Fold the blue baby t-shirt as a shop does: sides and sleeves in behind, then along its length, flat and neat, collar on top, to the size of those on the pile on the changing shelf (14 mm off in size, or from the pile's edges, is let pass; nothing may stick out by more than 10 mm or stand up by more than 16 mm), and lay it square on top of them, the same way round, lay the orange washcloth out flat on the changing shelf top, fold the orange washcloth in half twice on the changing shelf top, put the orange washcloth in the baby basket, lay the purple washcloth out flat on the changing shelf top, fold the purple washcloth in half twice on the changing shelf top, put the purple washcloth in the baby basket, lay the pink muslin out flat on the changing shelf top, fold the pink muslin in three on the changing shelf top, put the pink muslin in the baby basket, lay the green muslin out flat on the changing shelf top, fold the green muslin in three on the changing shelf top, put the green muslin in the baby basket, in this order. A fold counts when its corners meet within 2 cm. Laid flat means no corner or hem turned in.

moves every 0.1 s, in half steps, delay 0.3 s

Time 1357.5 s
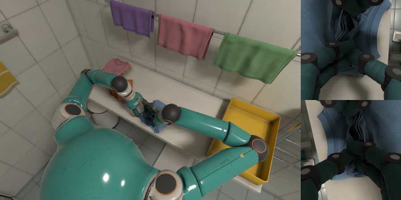C552 R507689363479589541565481574000t500496644i512503645m488505646e586643307 L491689373545589492449519416000t500505644i512496645m488494646e411668420

R500504500490498500500t500487502i500512502m500511501 L500504500496502508500t500510501i500490501m500491501
R500502500490498500500t500494501i500506501m500505501 L499504498496502508500t500504500i500495500m500496500
R496504498493496501500t500494500i500507500m500507500 L498504497498502507500t500506500i500494500m500494500
R495506494494496502500m500503500 L496504495497504505500t500503500
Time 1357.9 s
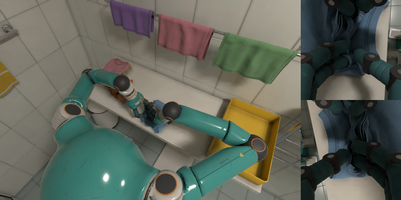C552 R507690363478591536564485576005t500488645i512510646m488511646e585643308 L491689373541591489446514417008t500513645i512489646m488488646e413668420

R494506492492498503500t500497500i500504500m500504500 L494506492495504507500t500504500i500496500m500496500
R491504489492498503500t500497500i500504500m500504500 L493506488494502505500t500503500i500496500m500496500
R490504487494496502500t500497500 L490506485494502505500t500503500
R490506485494496502500 L489506486495502507500
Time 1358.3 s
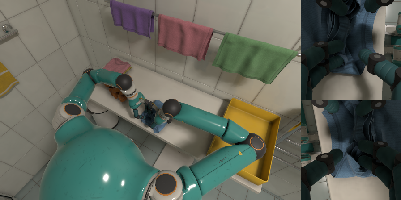C552 R506691362476593529562491578021t500480646i512518647m488518647e585644309 L491690372535593486444509418021t500520646i512482646m488481647e415668420

R489506483492498503500 L488504484495504507500
R488504482492498503500 L488504482495504504500
R485504481492498503500 L487504480495502504500
R485504481492498503500 L485504478495502507500
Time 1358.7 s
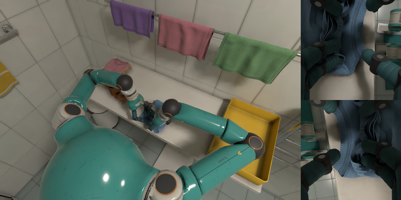C552 R504692359474593524560496580027t500477646i512521647m488522647e584645310 L488692369530593482442503419028t500523646i512479646m488478647e416669420

R485504481492496503500 L487504480495504507500
R485502481492496503500e495494507 L488504482495504507500
R489502486492498503500 L492502486495502507500
R494500492491498502500 L495500491496502508500
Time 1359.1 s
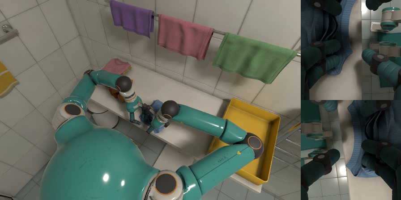C552 R501693355470594519559502581028t500477646i512522647m488522647e584646310 L485692365527593477440498420028t500523646i512478646m488478647e415670420

R498494497 L499494496498502507500
R500486503497498500500 L502486499498502504500
R501474504 L504474502
R503462508 L505462506
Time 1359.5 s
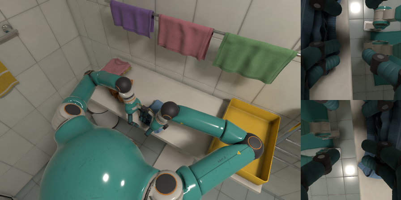C552 R499693352467593515557507582028t500477646i512522647m488522647e584646310 L483693362524593473439493421028t500523646i512478646m488478647e416670420

R506454511496500498500 L509452511501500504500
R508452514 L510452513
R507470509498498497500 L509470508
R501488504 L504488502
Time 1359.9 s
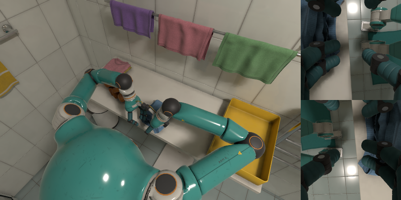C552 R499687353466593514557509582028t500477646i512522647m488522647e584643310 L484687362523593472438491422028t500523646i512478646m488478647e417667420

hold
R498500501
R502500503498500497500 L504500505501502504500
R519496521494500499500 L519496523499504506500
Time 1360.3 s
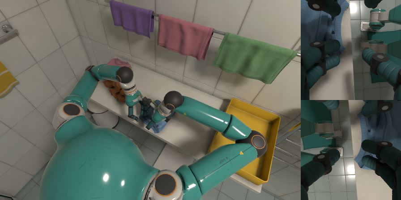C552 R500681354465593513556509582028t500477646i512522647m488522647e584640310 L485681364522593471439490422028t500523646i512478646m488478647e420663421

R538492538491498502500 L536492545495506507500
R549494548490498503500 L544494555493506508500e517488502
R548496551491500505500t500501500i500499500m500499500 L542496556493508508500t500499500m500501500e509472505
R546498548491500505500 L540498553494508505500i500501500e515476503
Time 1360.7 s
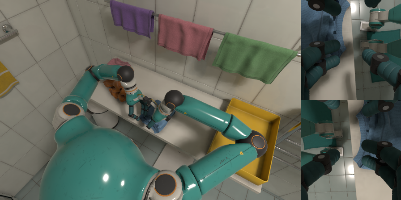C552 R502680356465593512556511582028t500477646i512522647m488522647e584640310 L486680366521593470438489423028t500523646i512478646m488478647e420663421

R545500546491500505500 L540500553494506505500e523486500
R543506548492498506500 L538506551492504506500e523482500
R541510549492494506500 L538510551491504507500e523480500
R540522547491494507500 L537520547491502507500
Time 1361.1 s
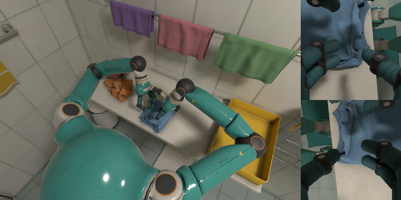C552 R513679367461592504555520581026t500478646i512521647m488521647e584643311 L496679379514592463434481428027t500523646i512479646m488479647e425659422

R539530548491494507500 L537528547491502507500
R537536547491494507500e482516529 L536536545491504507500e533496494
R535538544492494506500 L534538542491502507500e533490494
R521524527 L521524527495500504500
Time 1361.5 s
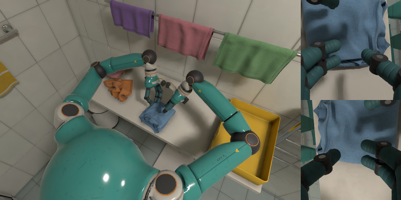C552 R521682376456590497551528581026t500478646i512521647m488521647e582646314 L504681388508590457433472431026t500522646i512479646m488479647e429657421

hold
hold
R499498498500500500500
R500500500
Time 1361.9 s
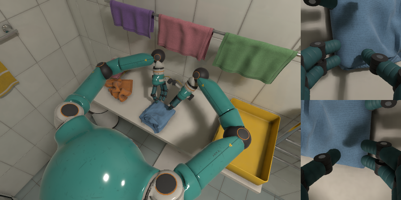C552 R528688384452587490546535582026t500478646i512521647m488521647e578649320 L510688396502587451434464434026t500522646i512479646m488479647e436656420

hold
hold
R500502500 L500502500
Re497494500 Le500492497
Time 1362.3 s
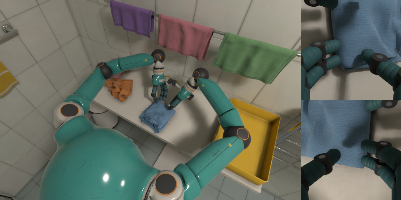C552 R528688384452587490546535582026t500478646i512521647m488521647e578649320 L510688396503587451434465434026t500522646i512479646m488479647e436656420

Re493488498 L500504500e499484493
R500502500e492482496 Le498480488
R500506500e489480496 L498506501498500501500e497480487
Re486476496 Le499474486
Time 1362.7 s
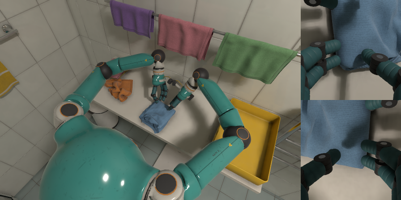C552 R528688384452587490546535582026t500478646i512521647m488521647e578649320 L510688396503587451433465434026t500522646i512479646m488479647e436656420

Re482472494 Le498468481
R500504500e479470493 Le498468478
Re477470493 Le500468477
R497502500e475472494 Le501470476
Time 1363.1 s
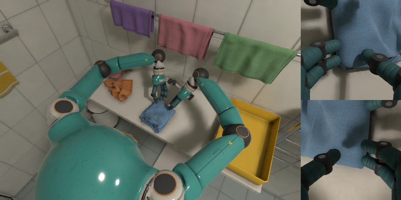C552 R528689384452587490546535582026t500478646i512521647m488521647e575642318 L510688396502587450434464434026t500522646i512479646m488479647e435649416

Re475474494 L499500498e501470476
R500500500e476478496 Le503474478
R500500500e479482496 L500498500503500500500e502480480
R500498500e488488497 Le503486488
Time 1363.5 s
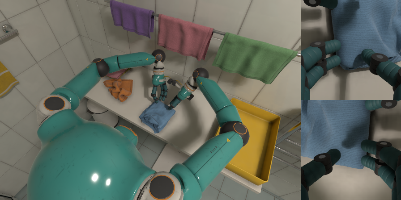C552 R528688384452587489546535582026t500478646i512521647m488521647e570636317 L510688396502587450434464434026t500522646i512479646m488479647e435642411

Re496496498
hold
hold
hold
